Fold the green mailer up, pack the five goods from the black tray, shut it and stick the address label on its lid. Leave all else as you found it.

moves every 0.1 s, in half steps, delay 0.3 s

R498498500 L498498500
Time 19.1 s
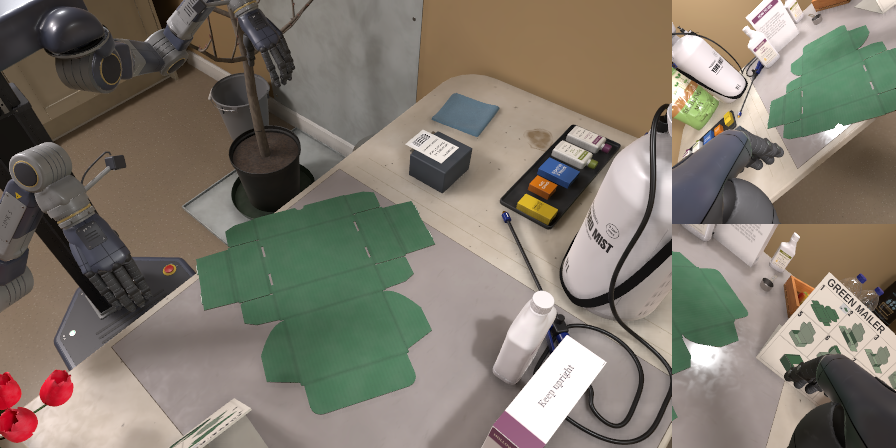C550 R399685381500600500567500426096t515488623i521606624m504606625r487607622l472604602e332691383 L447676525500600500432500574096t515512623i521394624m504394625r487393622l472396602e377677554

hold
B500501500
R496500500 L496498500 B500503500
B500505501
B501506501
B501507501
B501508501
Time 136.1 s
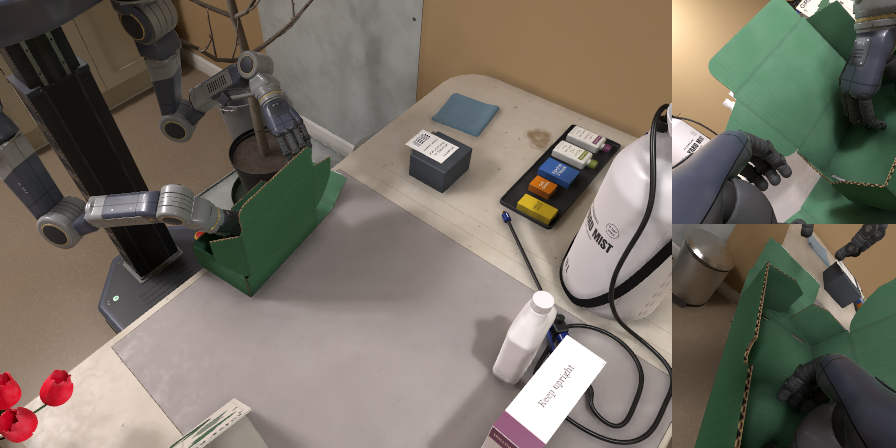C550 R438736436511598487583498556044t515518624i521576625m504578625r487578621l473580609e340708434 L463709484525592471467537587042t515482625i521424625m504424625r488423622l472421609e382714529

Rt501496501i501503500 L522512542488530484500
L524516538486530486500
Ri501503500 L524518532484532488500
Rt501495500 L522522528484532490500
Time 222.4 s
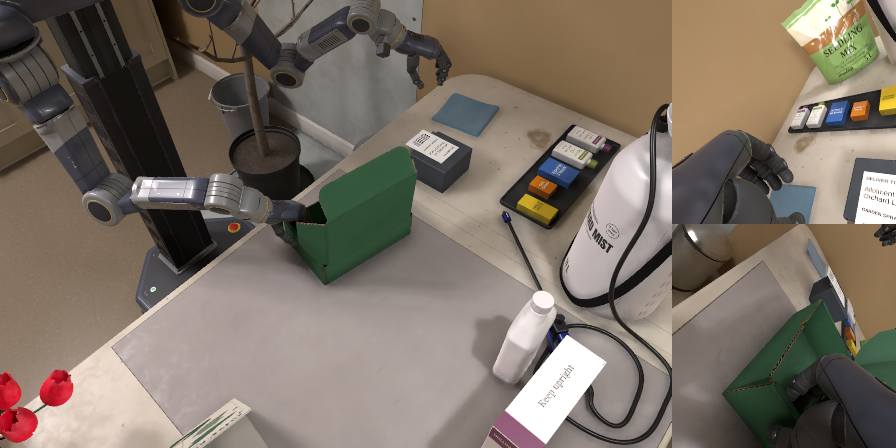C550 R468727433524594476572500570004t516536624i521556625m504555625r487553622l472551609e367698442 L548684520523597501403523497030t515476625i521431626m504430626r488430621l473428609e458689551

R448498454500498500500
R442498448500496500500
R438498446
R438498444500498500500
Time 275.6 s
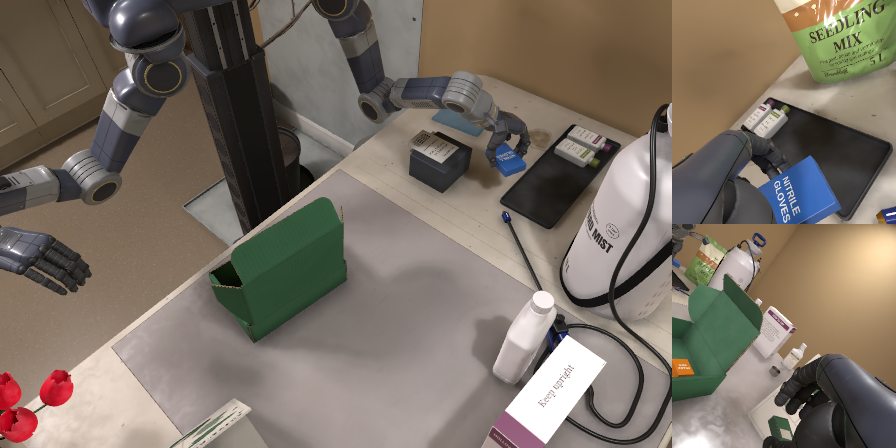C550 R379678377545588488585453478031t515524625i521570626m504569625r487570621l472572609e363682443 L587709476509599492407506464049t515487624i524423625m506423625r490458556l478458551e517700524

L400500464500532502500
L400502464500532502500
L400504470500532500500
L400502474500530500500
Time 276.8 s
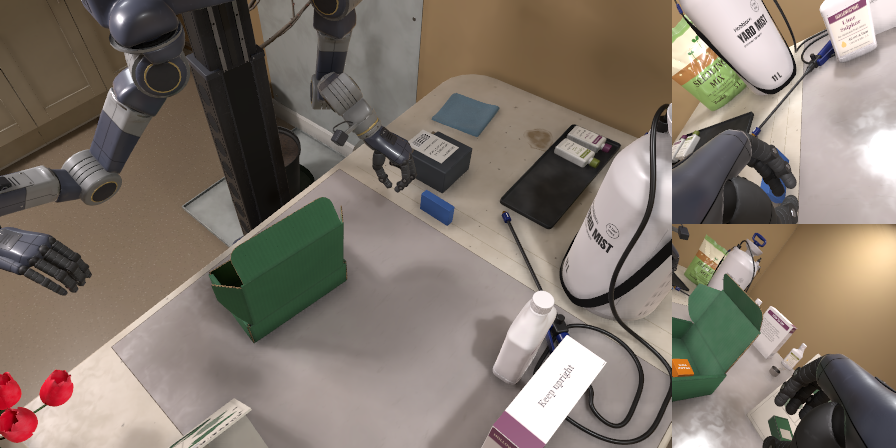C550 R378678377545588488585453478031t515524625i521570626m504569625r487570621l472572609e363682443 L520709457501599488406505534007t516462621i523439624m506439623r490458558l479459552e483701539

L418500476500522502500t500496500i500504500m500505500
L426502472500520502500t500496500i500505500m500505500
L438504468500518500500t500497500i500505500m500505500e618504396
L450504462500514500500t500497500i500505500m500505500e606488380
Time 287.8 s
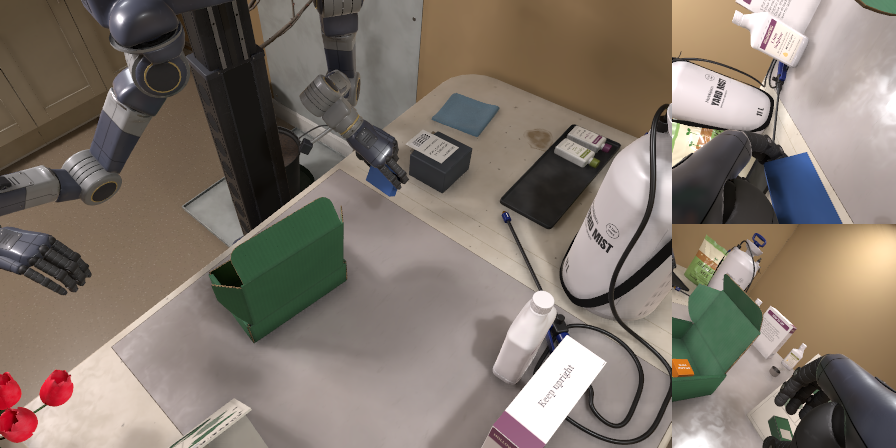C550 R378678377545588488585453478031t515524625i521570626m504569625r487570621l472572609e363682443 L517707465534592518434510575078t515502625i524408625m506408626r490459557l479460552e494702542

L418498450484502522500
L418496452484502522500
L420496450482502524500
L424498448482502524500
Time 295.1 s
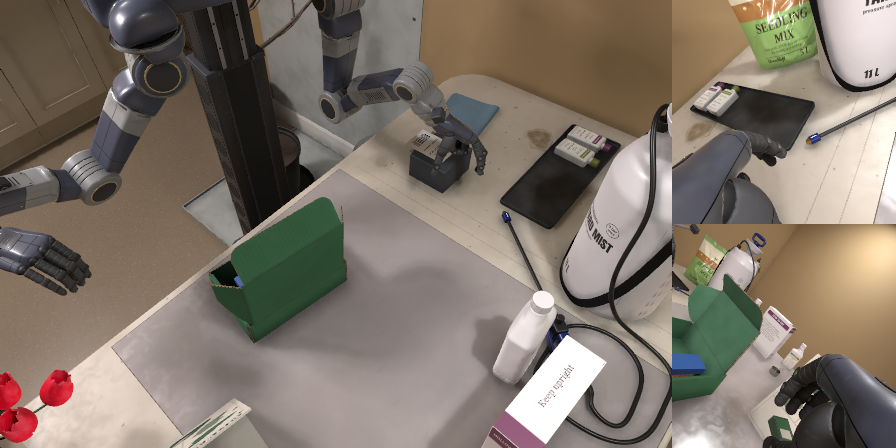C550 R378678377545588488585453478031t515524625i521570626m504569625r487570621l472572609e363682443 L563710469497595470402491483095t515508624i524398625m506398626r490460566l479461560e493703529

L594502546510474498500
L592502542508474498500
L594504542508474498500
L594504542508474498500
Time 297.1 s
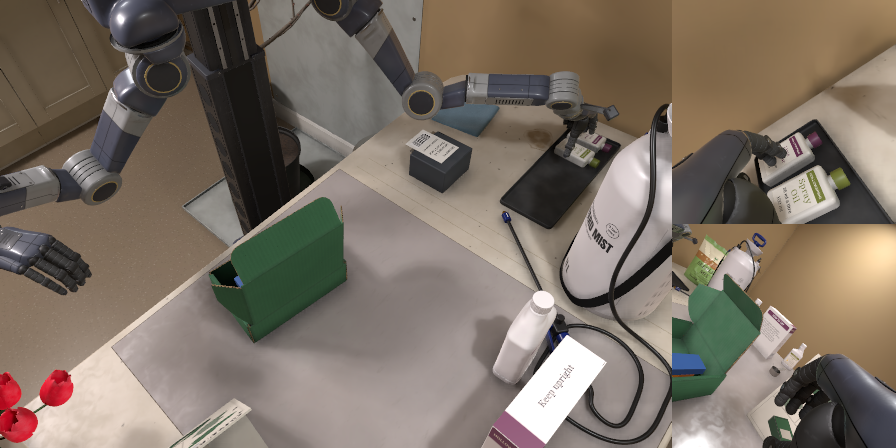C550 R378678377545588488585453478031t515524625i521570626m504569625r487570621l472572609e363682443 L643722505511599495432504426095t515508624i524398625m506398626r490460566l479461560e542682503

L512526512502504498500t500489500i500512500m500512500
L512522510502504498500t500490500m500512501
L506514506t500495500i500506500m500505500
L502504502t500495500m500505500
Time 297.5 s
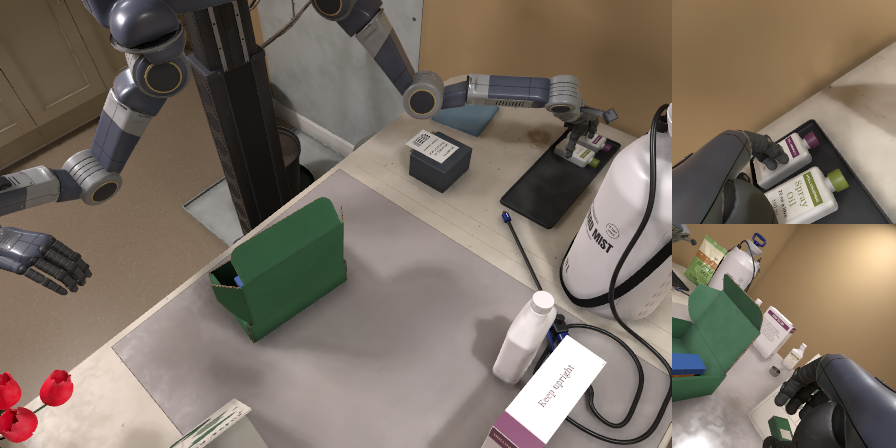C550 R379678377545588488585453478031t515524625i521570626m504569625r487570621l472572609e363682443 L645725506512599495431505428076t515499625i524409625m506406625r490460566l479461560e542682504

Lt500494500l500500499
Lt500498500
L498500502t500494500i500504500m500503500r500500499
L498512500t500501500i500501500m500501500r499500500
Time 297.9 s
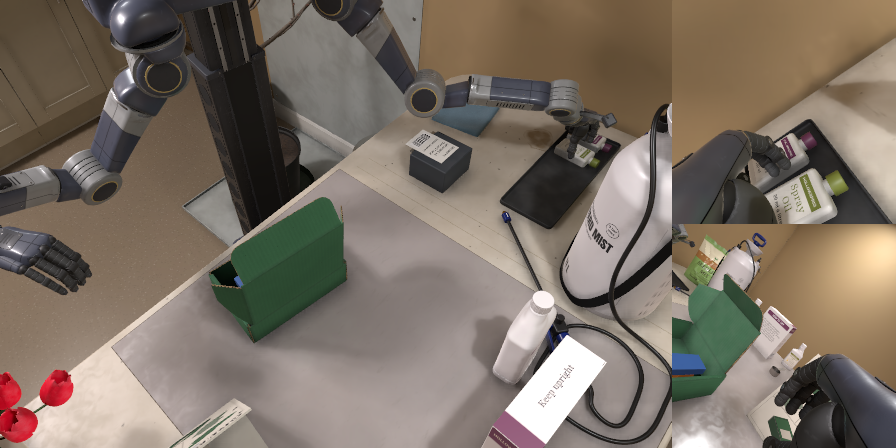C550 R379678377545588488585453478031t515524625i521570626m504569625r487570621l472572609e363682443 L646728506512599496430505429061t515492625i524416625m506415625r490460566l479461560e543681505

L498522498
L500528500i500498500m500499500
L500526500
L498516502r501500500
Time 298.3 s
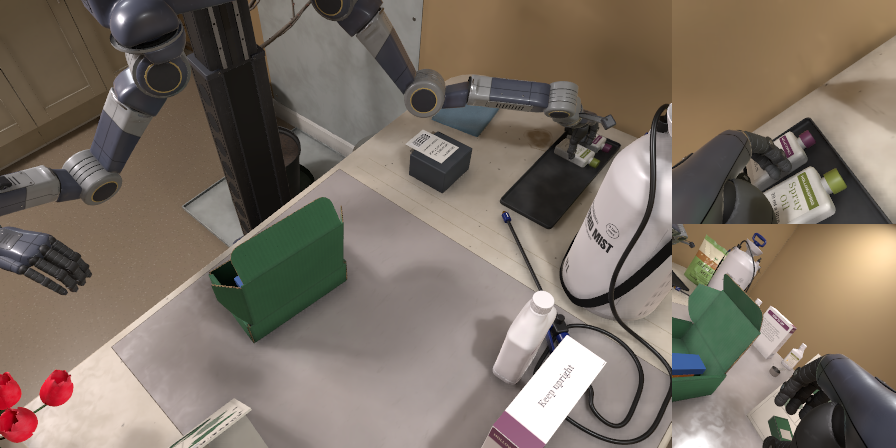C550 R379678377545588488585453478031t515524625i521570626m504569625r487570621l472572609e363682443 L646730506512599496430505429055t515488625i524418625m506417625r490460566l479461559e543681505

L498512502
L498510502498502502500
hold
hold
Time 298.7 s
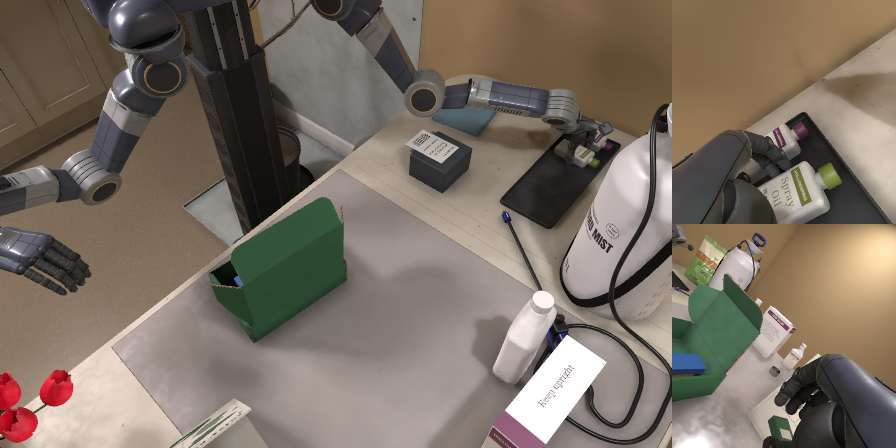C550 R378678377545588488585453478031t515524625i521570626m504569625r487570621l472572609e363682443 L646733506513599496430507429058t515490625i524416625m506416625r490460566l479461559e543681505

hold
Ll500500501
hold
hold
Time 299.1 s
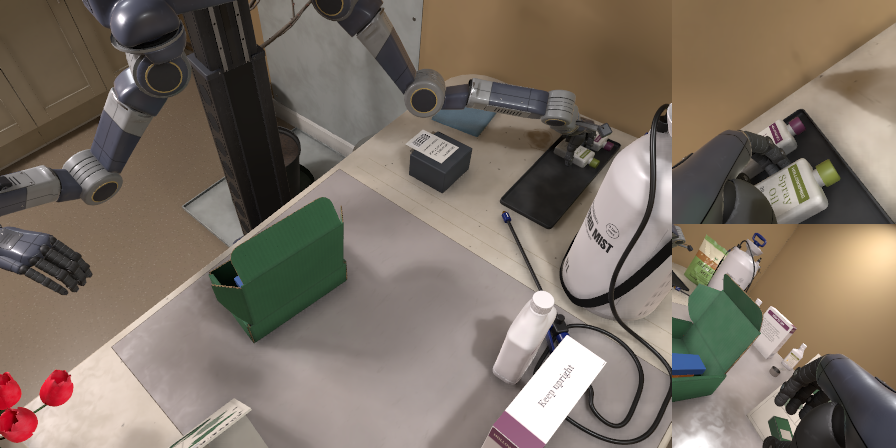C550 R379678377545588488585453478031t515524625i521570626m504569625r487570621l472572609e363682443 L646735506512599495429505429058t515490625i524416625m506417625r490460566l479461559e543682505

L500498500
hold
L498498502
L498498502
Lt500495500i500505500m500505500
hold
Li500505500m500505500
Lt500496500i500505500m500505500
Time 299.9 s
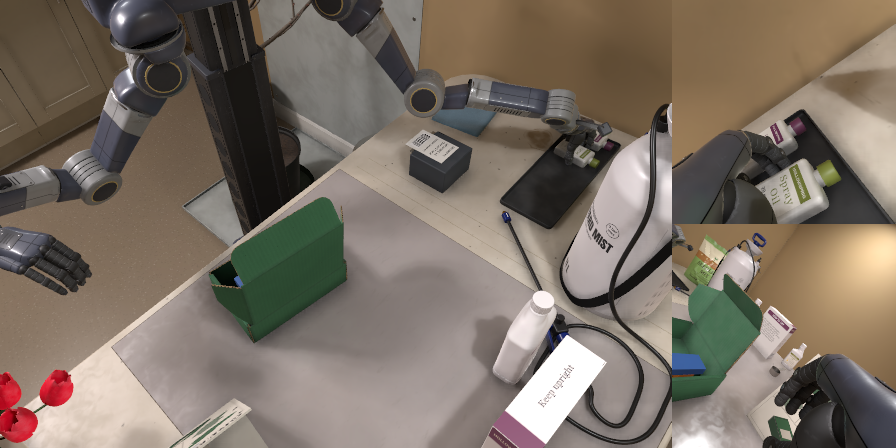C550 R379678377545588488585453478031t515524625i521570626m504569625r487570621l472572609e363682443 L646734506512599495429505429058t515490625i524416625m506416625r490460566l479461560e543682505

Lt500501500i500505500m501500500
Lt500497499i500501500m500502499l500500499
Lt501487498i499504499m500505498r500499498l500499498
Lt501478496i499507499m499509498r500500497l501500497
Lt501478496i499509499m500510498l501499497
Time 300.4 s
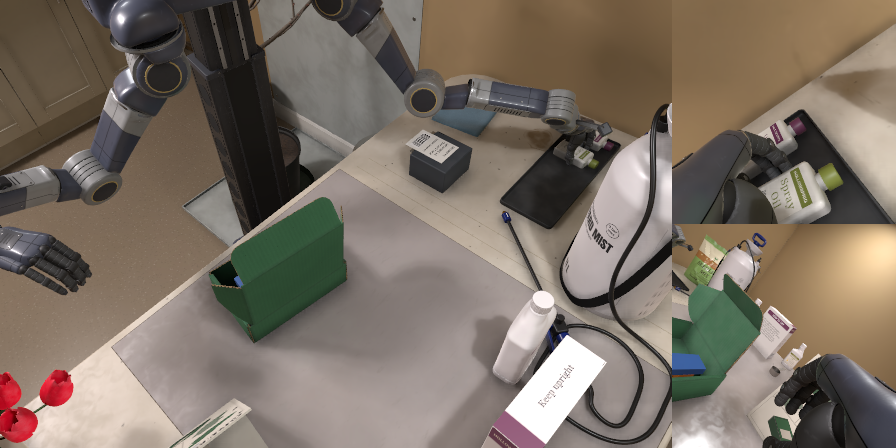C550 R379678377545588488585453478031t515524625i521570626m504569625r487570621l472572609e363682443 L646734506512599495429505429049t515487625i524422625m506422626r490460566l479461560e543682505

Lt501478496i499511499m500511498r500500497
Li499512498m500512497r500500497l501500498
Ll500500498
Lr499500497l500500498
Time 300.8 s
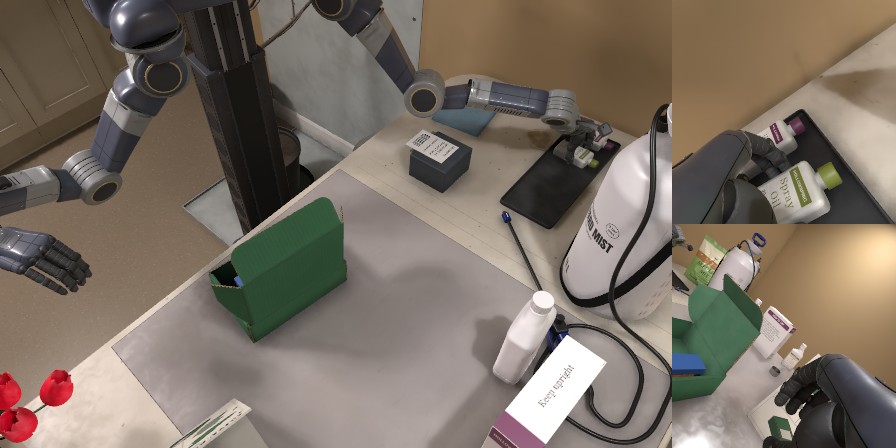C550 R379678377545588488585453478031t515524625i521570626m504569625r487570621l472572609e363682443 L646734506512599495429505429047t515484624i524422625m506422625r491460563l479461557e543682505

hold
Lr500499497l500499498
L500500502
hold
Li499510499m499511498r499499498l500499498
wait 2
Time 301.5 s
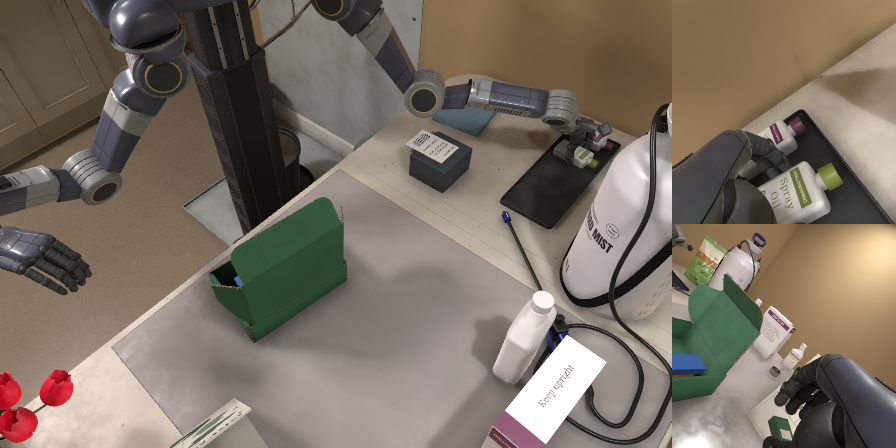C550 R379678377545588488585453478031t515524625i521570626m504569625r487570621l472572609e363682443 L646734506512599495429505429046t515485624i524423625m506423625r490459557l479459552e543682505

L498472500r500498499
L498442500
L498416500
L492404500
L466414486500508500500
L436436472500516500500
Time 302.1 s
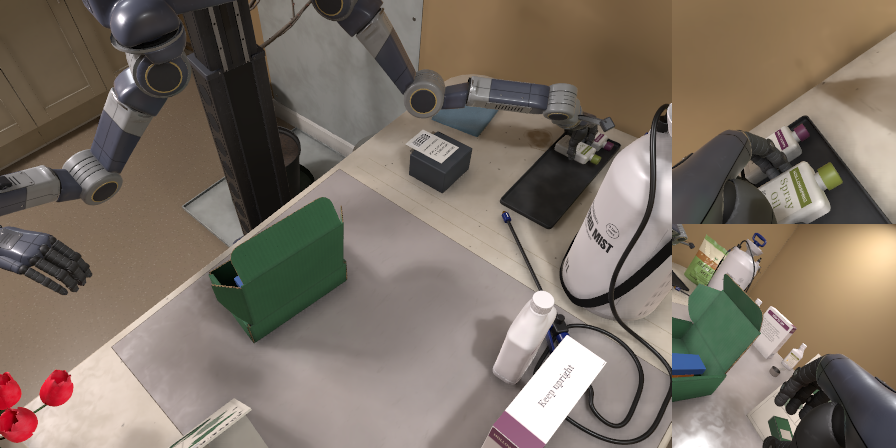C550 R379678377545588488585453478031t515524625i521570626m504569625r487570621l472572609e363682443 L646728506512599495429505429046t515484624i524423625m506423625r490457556l478458551e543682505

L412466466500522500500
L402488464500526502500
L398498464500528502500
L398500462500526502500
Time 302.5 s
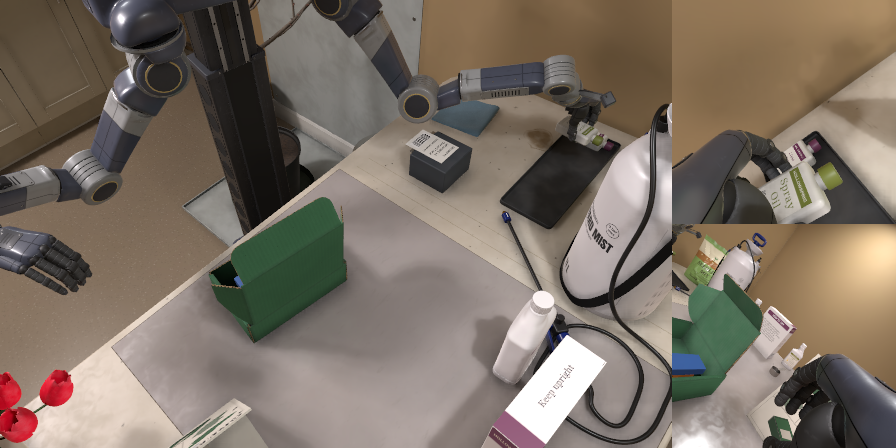C550 R379678377545588488585453478031t515524625i521570626m504569625r487570621l472572609e363682443 L639711502513599495425506434046t515484624i524423625m506423625r490457556l478458551e538685502

L400500460500526502500
L400500460500526500500
L400502460500526500500
L400504460500528502500
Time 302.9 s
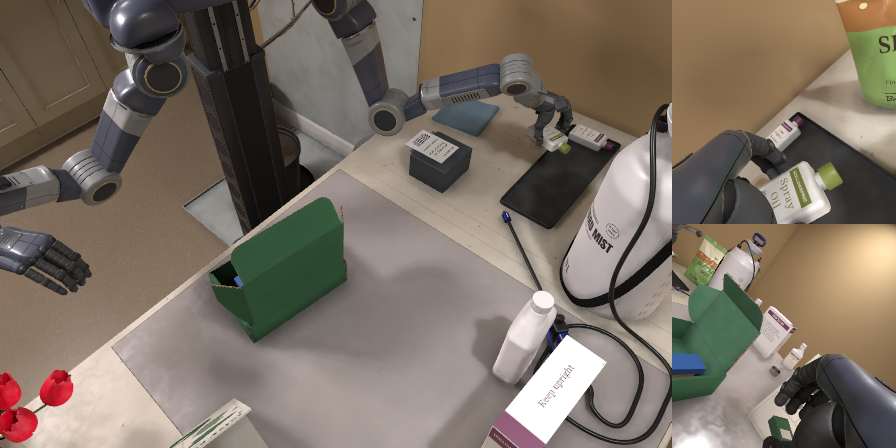C550 R379678377545588488585453478031t515524625i521570626m504569625r487570621l472572609e363682443 L617709494511599492414506449046t515484624i524423625m506423625r490457556l478458551e521695505

L402504460500528502500
L404502460500526502500
L402498460500526502500
L400496460500526502500
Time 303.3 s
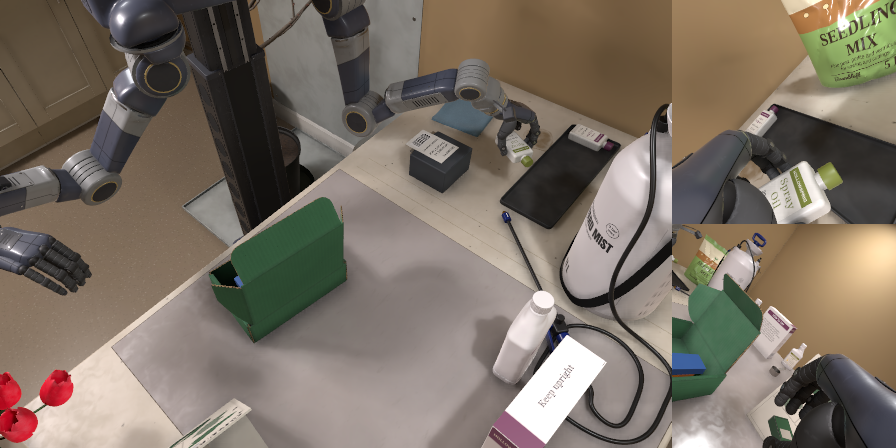C550 R378678377545588488585453478031t515524625i521570626m504569625r487570621l472572609e363682443 L595709485510599491406507468046t515484624i524423625m506423625r490457556l478458551e506701514

L400500460500526502500
L400504462500528502500
L402502464498528502500
L400498468498526502500
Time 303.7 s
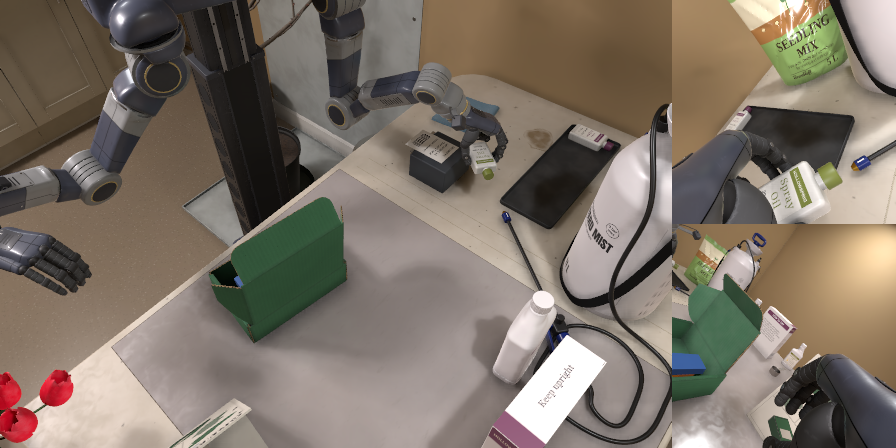C550 R378678377545588488585453478031t515524625i521570626m504569625r487570621l472572609e363682443 L573708476508599489401506487046t515484624i524423625m506423625r490457556l478458551e496703524

L398498472500528502500
L396500474500528502500
L392502474500528502500
L392502478500528500500
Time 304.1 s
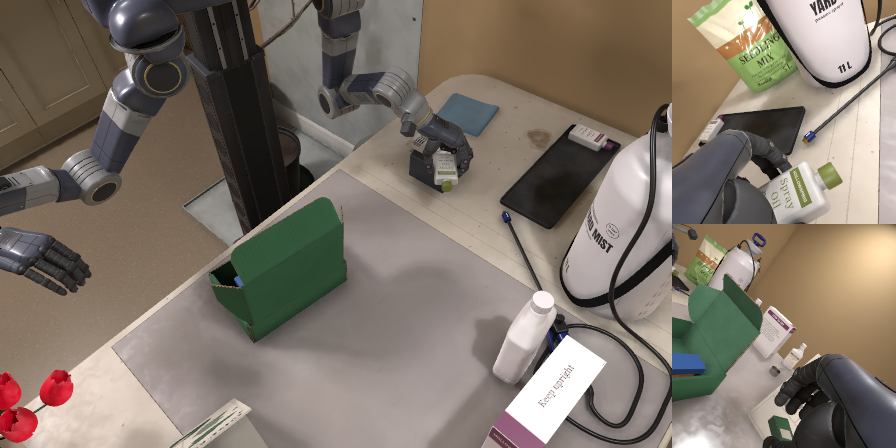C550 R378678377545588488585453478031t515524625i521570626m504569625r487570621l472572609e363682443 L551708467505599487400506508046t515484624i524423625m506423625r490457556l478458551e491703534

L394500482500530500500
L396498484500530502500
L394498484500530502500
L392496482500528502500
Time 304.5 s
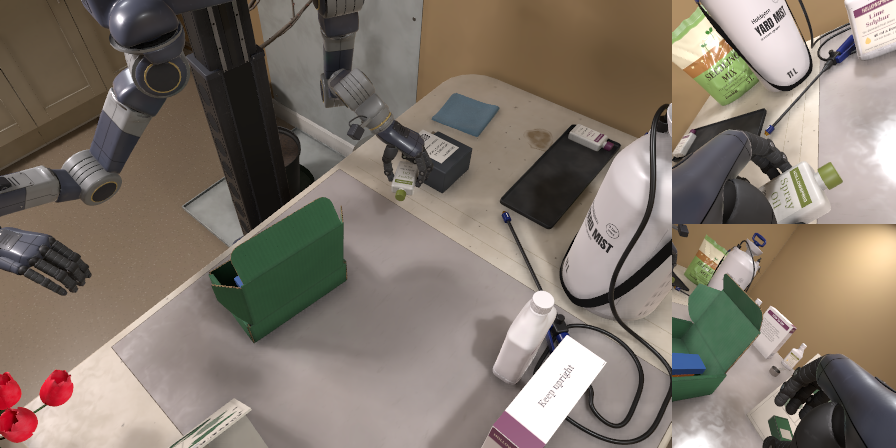C550 R378678377545588488585453478031t515524625i521570626m504569625r487570621l472572609e363682443 L527709461502599487404506529046t515484624i524423625m506423625r490457556l478458551e491702542

L392498480500528502500
L396502474500528500500
L408502458500528500500
L420502440500526502500
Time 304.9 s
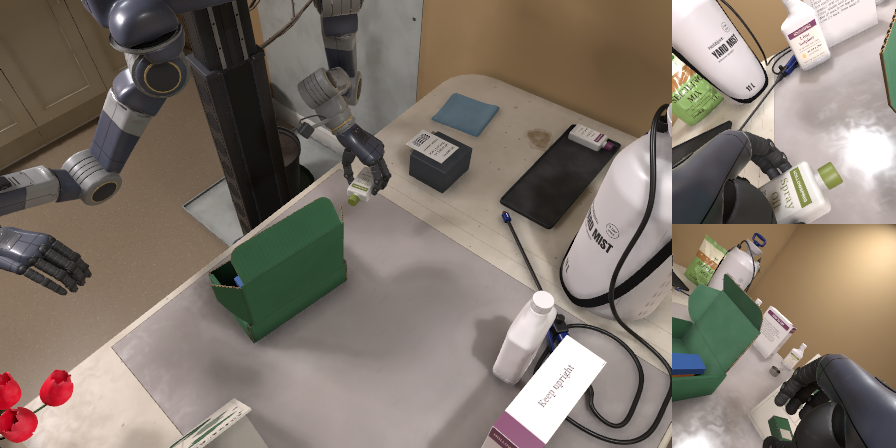C550 R378678377545588488585453478031t515524625i521570626m504569625r487570621l472572609e363682443 L503708457499599487413506549046t515484624i524423625m506423625r490457556l478458551e495702542

L432504424500522502500t500478496i499511498m501511497
L444506412500518502500
L450504406500516502500
L456504408500516502500
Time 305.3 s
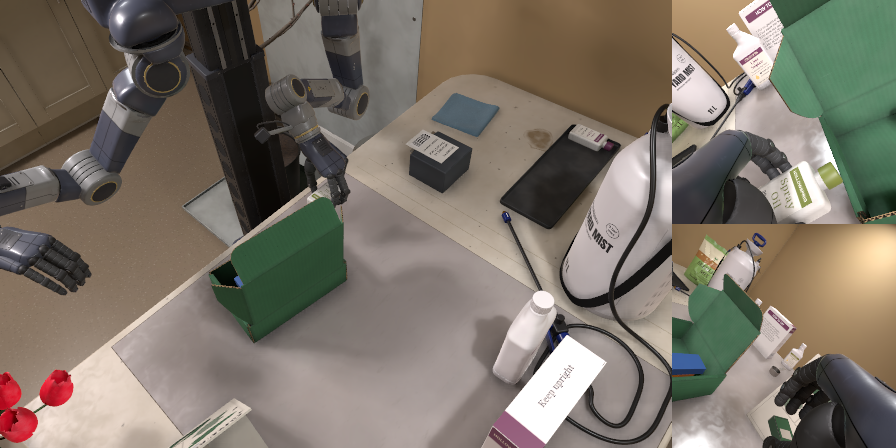C550 R378678377545588488585453478031t515524625i521570626m504569625r487570621l472572609e363682443 L482709448497599488425506566046t515484624i524423625m506423625r490457556l478458551e498703528

L472514418498514502500
L486526432498510502500
L496520462
L502506488
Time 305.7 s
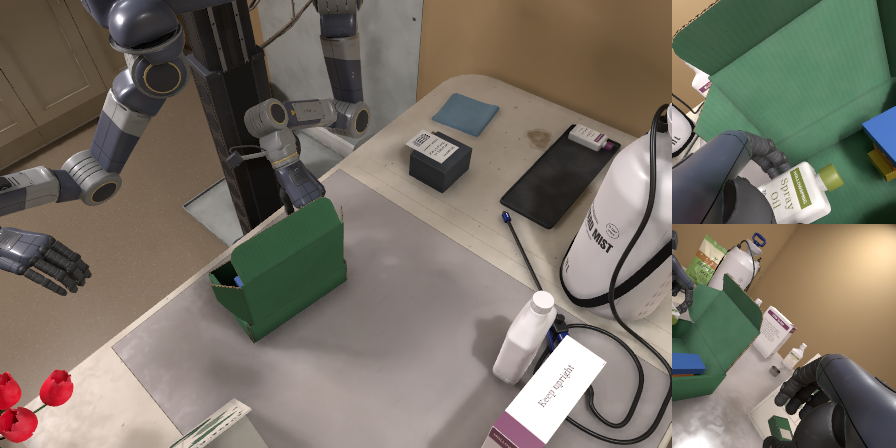C550 R378678377545588488585453478031t515524625i521570626m504569625r487570621l472572609e363682443 L470710428495599489434505575046t514485624i524423625m507423625r490457556l478458551e497701508

Lt503478496m499511497
hold
hold
hold
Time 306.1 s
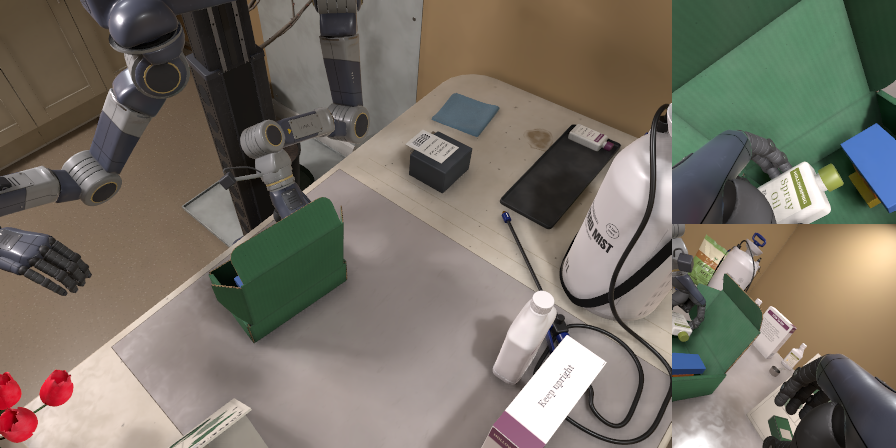C550 R378678377545588488585453478031t515524625i521570626m504569625r487570621l472572609e363682443 L468714418494599489438505578046t514485624i524423625m507423625r490457556l478458551e497699502

hold
L502498502
hold
hold
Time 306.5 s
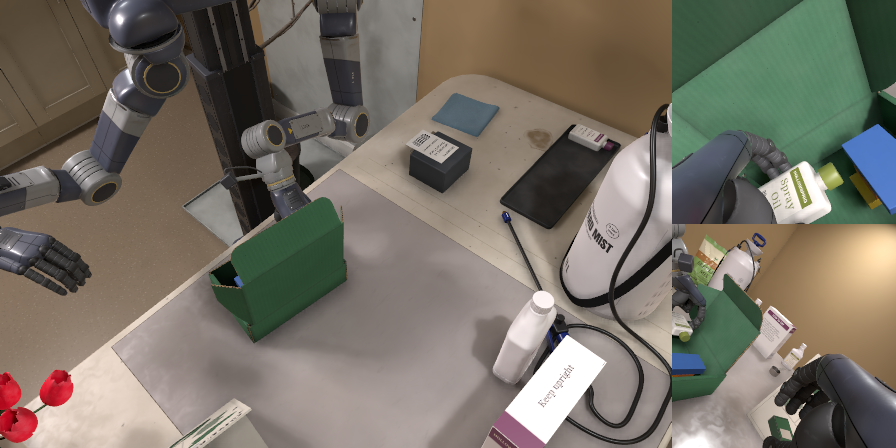C550 R378678377545588488585453478031t515524625i521570626m504569625r487570621l472572609e363682443 L468714418494599489438505578046t515485624i524423625m506423625r490457556l478458551e497699503

hold
L500532502
L500566502
L498578502
L500572502
L502556502
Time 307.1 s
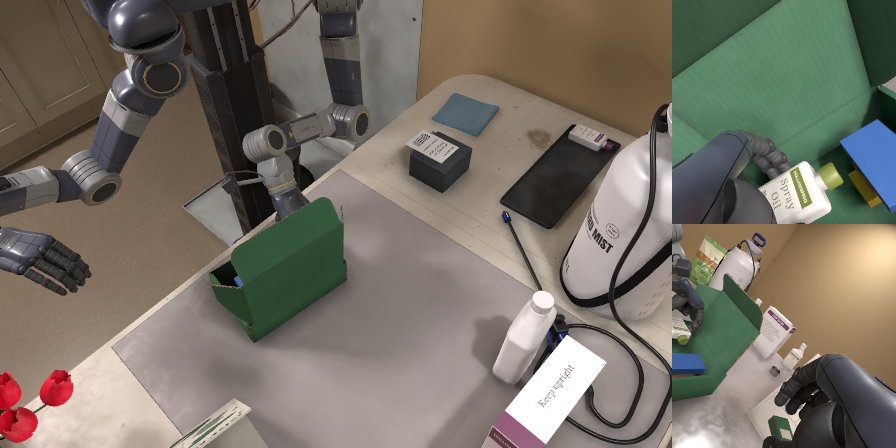C550 R378678377545588488585453478031t515524625i521570626m504569625r487570621l472572609e363682443 L468719418494599489438505578046t515485624i524423625m506423625r490457556l478458551e497700504

L502536504
L502516504
hold
hold
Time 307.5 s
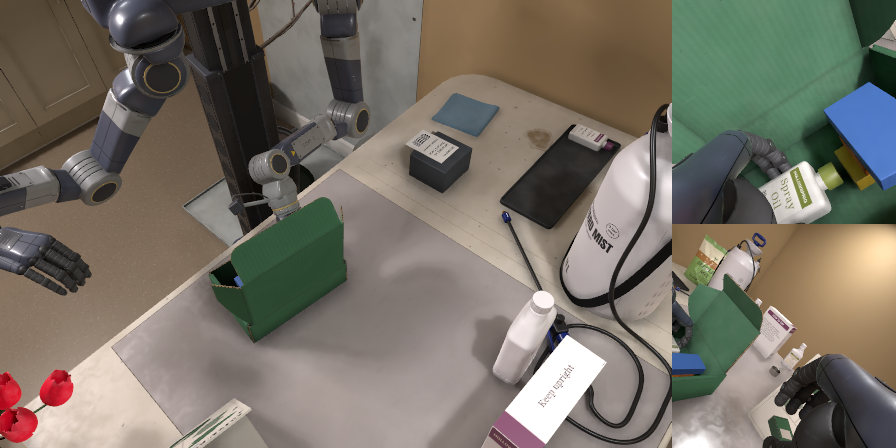C550 R378678377545588488585453478031t515524625i521570626m504569625r487570621l472572609e363682443 L468734418494599489438505578046t515485624i524423625m506423625r490457556l478458551e497701509

hold
L502502502t501489499i499505500m500505499
Lt500499500i500500501m500501500
Lt500501500i500498500m500498500
Lt500502500i500497500m500497500
Lt500503500i500496499m500496500
Lt500507500i500493500m500493500r500501502l500501501
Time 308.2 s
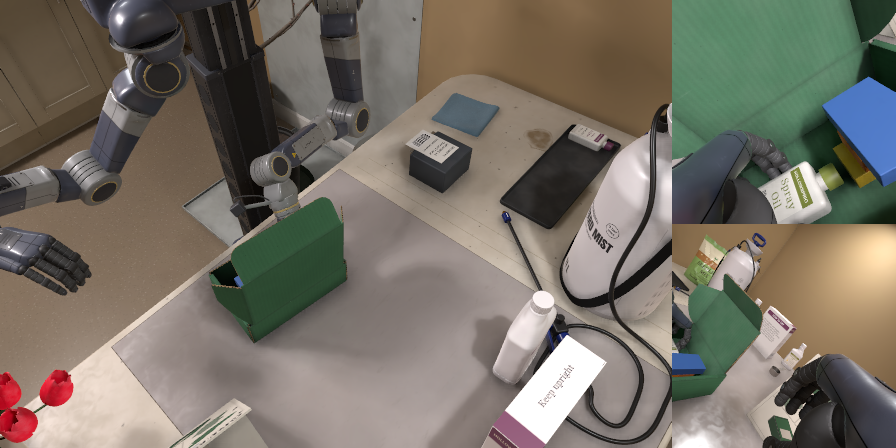C550 R378678377545588488585453478031t515524625i521570626m504569625r487570621l472572609e363682443 L469735418494599488438505578049t515486624i524422626m506422625r490457556l478458551e497701510

Lt500507500i500493500m500493500r500504503l501503503
Lt500505500r500501505l501502505
Lr500501504
Lr500498505l500500502
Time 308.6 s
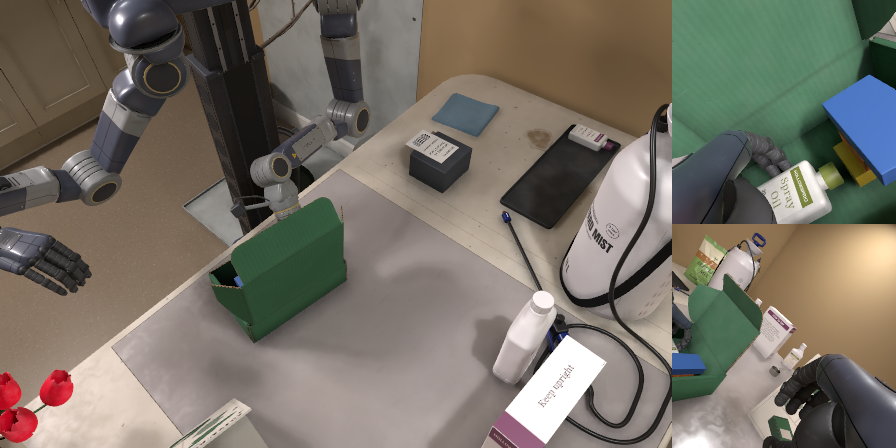C550 R378678377545588488585453478031t515524625i521570626m504569625r487570621l472572609e363682443 L469735418494599489438505578059t515491624i524417625m506417625r490458557l478459551e497701510

Lr500501505l500500502
Lt500499500
L500478502r500501503
L500438502l500500502
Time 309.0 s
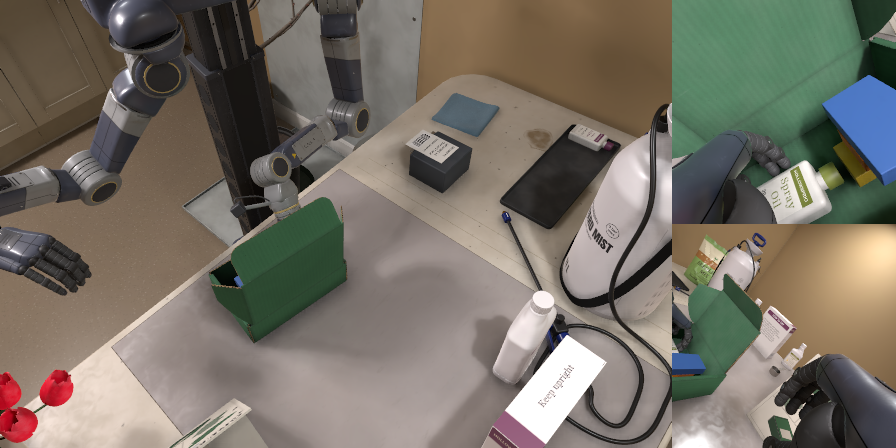C550 R378678377545588488585453478031t515524625i521570626m504569625r487570621l472572609e363682443 L469735418494599489438505578066t515494624i524413626m506413625r490459562l479461556e497701510

L500410502
L502402506
L510416526500496498500l501500501
L522444558500492500500
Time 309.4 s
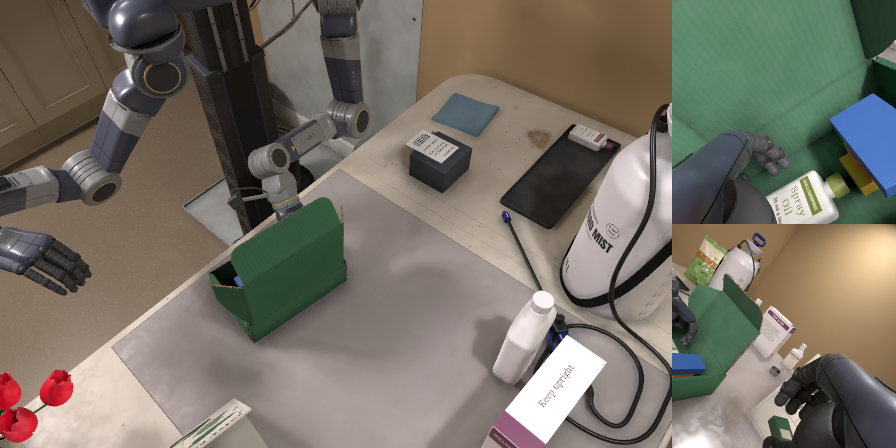C550 R378678377545588488585453478031t515524625i521570626m504569625r487570621l472572609e363682443 L469726418494599488438505578065t515494624i524413626m506413625r490460566l478461558e497701509

L532470584500488500500
L538484596500484500500
L542490598500482500500
L548494596500482498500
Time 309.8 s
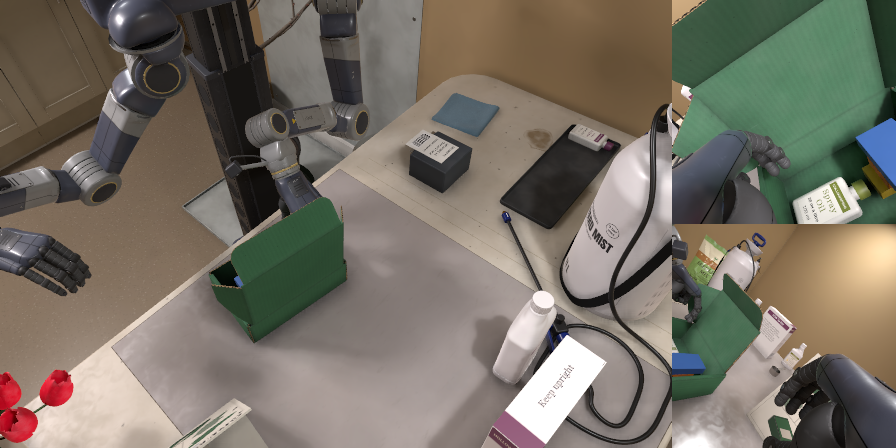C550 R378678377545588488585453478031t515524625i521570626m504569625r487570621l472572609e363682443 L472711426494599488434506575065t515494624i524413626m506413625r490460566l479461559e497700507

L560498588500480498500
L576502574500476500500
L592504556500474500500
L602502540498472500500
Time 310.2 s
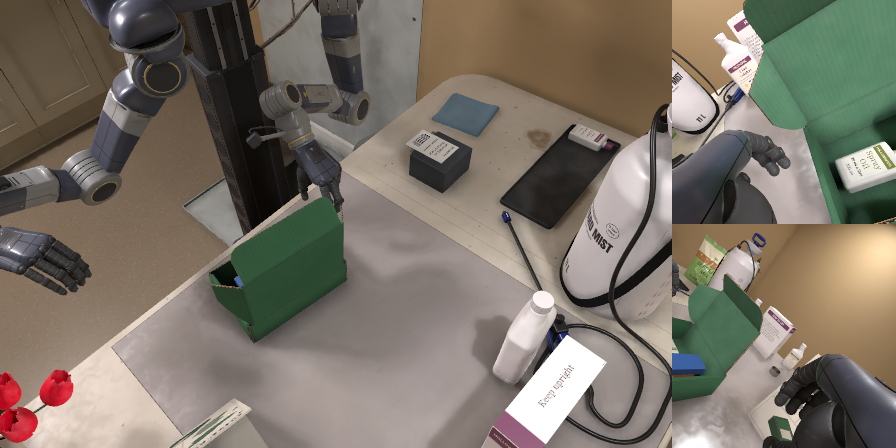C550 R378678377545588488585453478031t515524625i521570626m504569625r487570621l472572609e363682443 L482708446496599486425506566065t515494624i524413626m506413625r490460566l479461559e498703525

L606500528498472498500
L602498520498470498500
L598498518498470500500
L600500518500470500500
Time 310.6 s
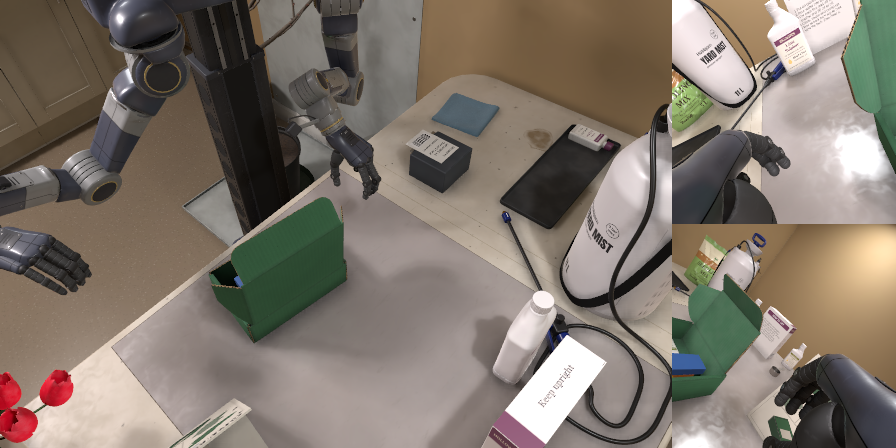C550 R378678377545588488585453478031t515524625i521570626m504569625r487570621l472572609e363682443 L503709457498599485413506550065t515494624i524413626m506413625r490460566l479461559e495701543

L602500518498472498500
L600500522498472498500
L600498528498472498500
L600498532498472500500
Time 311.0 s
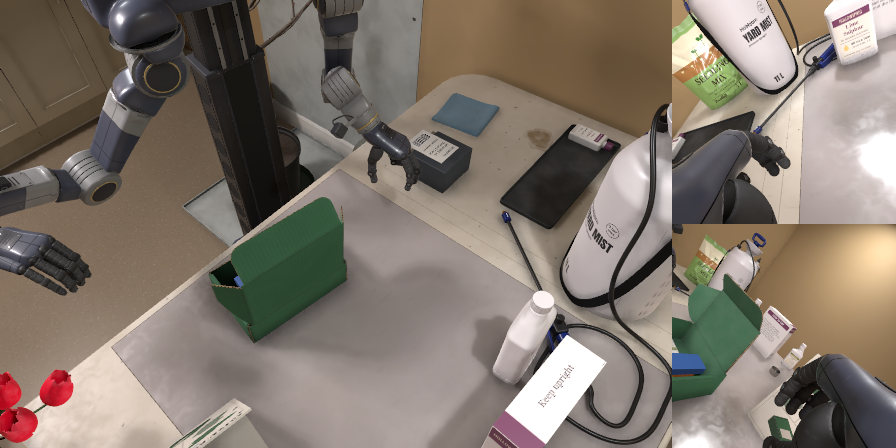C550 R378678377545588488585453478031t515524625i521570626m504569625r487570621l472572609e363682443 L525708461502599484405507529065t515494624i524413626m506413625r490460566l479461559e491701544

L598500536498472500500
L594502538498474498500
L592504544498474498500
L592504548498474498500
